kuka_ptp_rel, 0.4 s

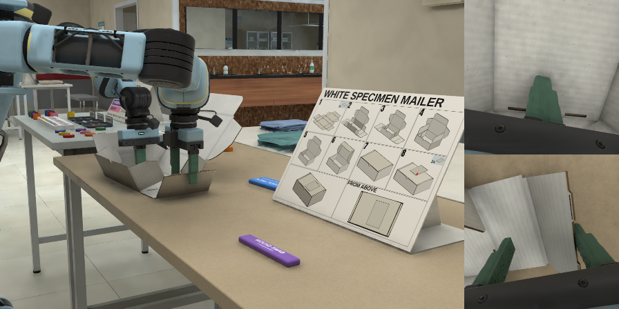R joints 110 46 -101 107 83 -76 61, 476 -217 52, 0 3 -100, 1 -100 -3, 75. L joints 123 17 -125 94 -80 50 -24, 486 62 16, 0 -13 -99, -100 8 -1, 0. Torso joints 424. Base. Camera -138 -1355 331, 54 82 -17, 83 -55 0

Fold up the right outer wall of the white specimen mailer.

R: PTP_REL {A1 0.66, A2 -0.76, A3 0.47, A4 0.25, A5 0.49, A6 -1.14, A7 0.93}
R: GRIP(51.6)
L: GRIP(0.2)
